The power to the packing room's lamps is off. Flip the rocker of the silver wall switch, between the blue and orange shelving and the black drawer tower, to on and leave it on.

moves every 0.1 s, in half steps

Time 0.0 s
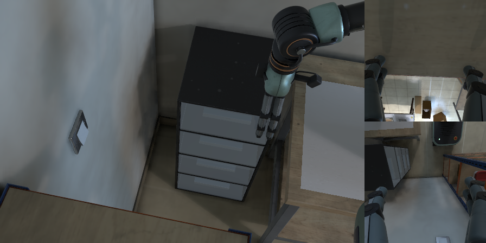C558 R553695382500600500481500402126t500425646i512574647m488574647e631621387 L496662161500600500519500598126t500575645i512426647m488426647e569630179

R503498502 L504498501
R499504504497500505500
R491510511490498512500
R481518518484496521500
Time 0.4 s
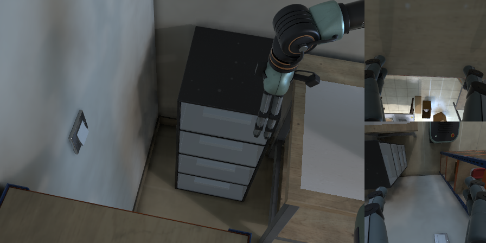C558 R551697383494600495482494402126t500425646i512574647m488574647e633625393 L496662161500600500519499598126t500575645i512426647m488426647e569630179

R472524525481494526500 L503496507
R460530521481494528500
R453530517483496529500
R445528507485496531500
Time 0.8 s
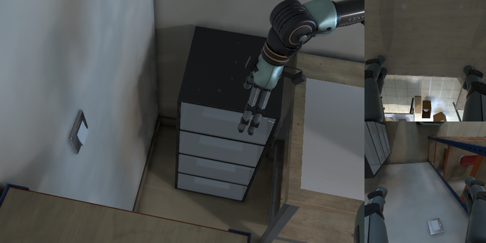C558 R541703387474595481489477403126t500425646i512574647m488574647e634649413 L496662162500600500519500598126t500575645i512426647m488426647e569630179

R441526499485496533500
R437524497486498532500
R431524492485500533500e462628532
R426524492485502533500e461622520
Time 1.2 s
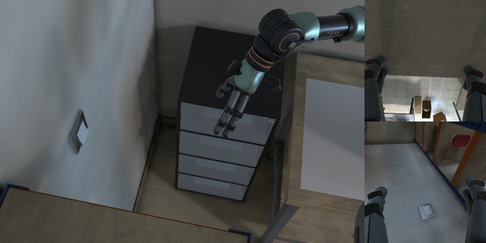C558 R526708386453583470497465406126t500425646i512574647m488574647e628677424 L496662161500600500519500598126t500575645i512426647m488426647e569630179

R424522488485504533500e453636510
R421520486487506534500e441644495
R418518482487508534500
R416516478487510534500
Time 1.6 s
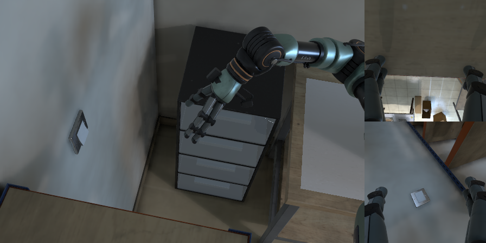C558 R508712383434566465502455411126t500425646i512574647m488574647e616706423 L496662162500600500519500598126t500575645i512426647m488426647e569630179

R412514473487512534500
R413514471488516533500
R413514469486518532500
R416516468487522530500
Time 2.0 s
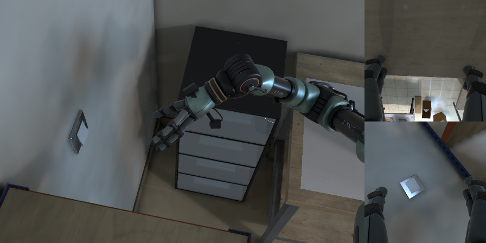C558 R488715377417545468504447415126t500425646i512574647m488574647e601734409 L496662161500600500519500598126t500575645i512426647m488426647e569630179

R419516466490524527500
R433516468493524522500
R447514472493520517500
R467512481496514509500
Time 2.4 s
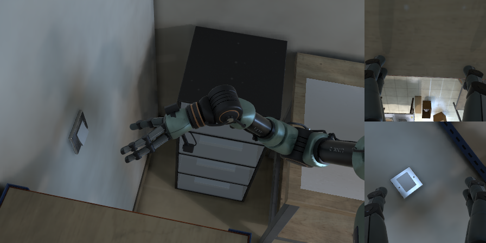C558 R474718371407532479499443418126t500425646i512574647m488574647e589752386 L496662161500600500519500598126t500575645i512426647m488426647e569630179

R488506492499508504500
hold
hold
hold
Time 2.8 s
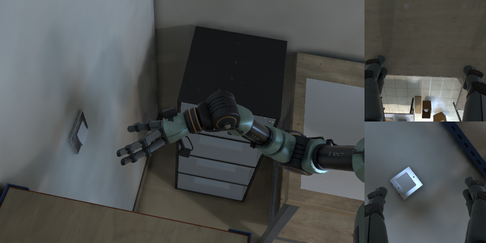C558 R473719371407531481498443418126t500425646i512574647m488574647e587754381 L496662161500600500519500598126t500575645i512426647m488426647e569630179

R502498501
R498500499499500502500
R479504496496502509500 L503498499
R452512492493502517500
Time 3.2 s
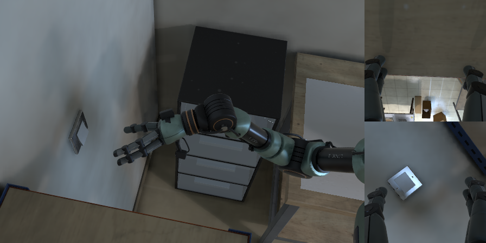C558 R470720370405526481500441419126t500425646i512574647m488574647e587755379 L496662161500600500519500598126t500575645i512426647m488426647e569630179

R427518488491502525500
R410520484487504530500
R418518489488504528500
R443510499491504521500
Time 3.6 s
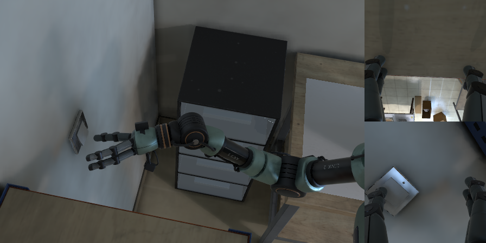C558 R452723367402507482510436424126t500425646i512574647m488574647e580756366 L495662161500600500519500598126t500575645i512426647m488426647e569630179

R468500505
R481498507
R486496507501500503500
R487498506
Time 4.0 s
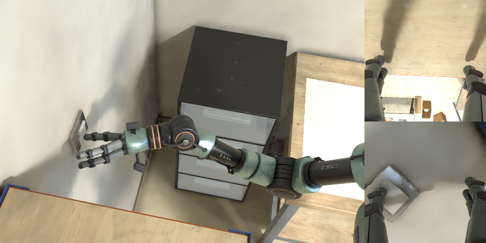C558 R448723368402503483511436424126t500425645i512574647m488574647e576755364 L496662161500600500519500598126t500575645i512426647m488426647e569630178

R492498504
R492498504
hold
hold
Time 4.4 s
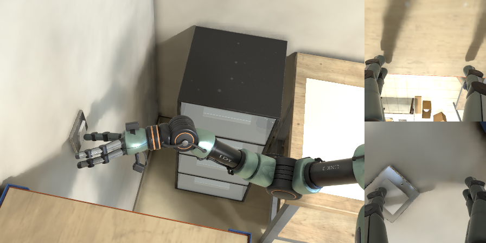C558 R447723368401504484510435424126t500425645i512574647m488574647e575754364 L496662161500600500519500598126t500575645i512426647m488426647e569630179

R512500501
R531500497
R556500491
R579496485 L509496501
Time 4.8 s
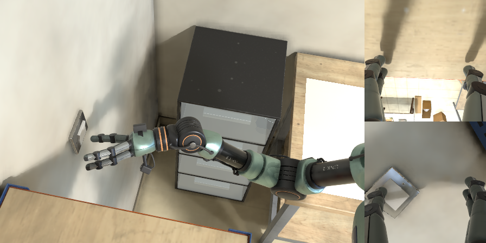C558 R454724367402503483511436424126t500425645i512574647m488574647e580757364 L495662161500600500519500598126t500575645i512426647m488426647e569630179

R601494481
R606496481
R592498484
R568500488
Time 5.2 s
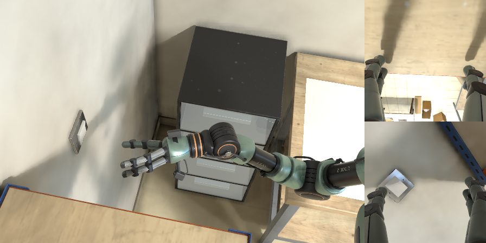C558 R474723363402503483511436424126t500425645i512574647m488574647e597763366 L497662161500600500519500598126t500575645i512426647m488426647e569630178

R535500494
R513500499
hold
hold
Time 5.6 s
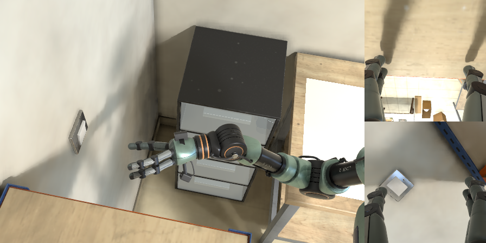C558 R477723362402503483511436424126t500425645i512574647m488574647e602764367 L495662161500600500519500598126t500575645i512426647m488426647e569630179

hold
hold
R505498503
R507498504
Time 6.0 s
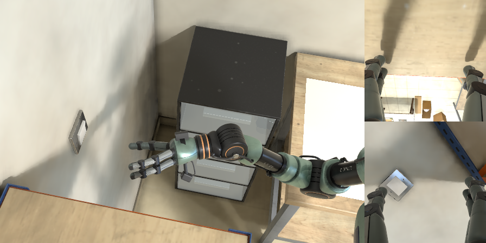C558 R477723362402503482512436424126t500425645i512574647m488574647e602764367 L496662161500600500519500598126t500575645i512426647m488426647e569630179

hold
hold
hold
hold
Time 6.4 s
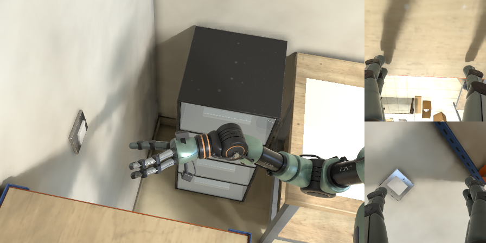C558 R477723362402503482512436424126t500425645i512574647m488574647e602764368 L496662161500600500519500598126t500575645i512426647m488426647e569630179

hold
hold
hold
hold
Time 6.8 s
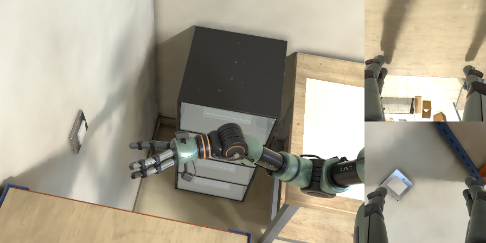C558 R477723362402503482512436424126t500425645i512574647m488574647e602764368 L496662161500600500519500598126t500575645i512426647m488426647e569630179

done
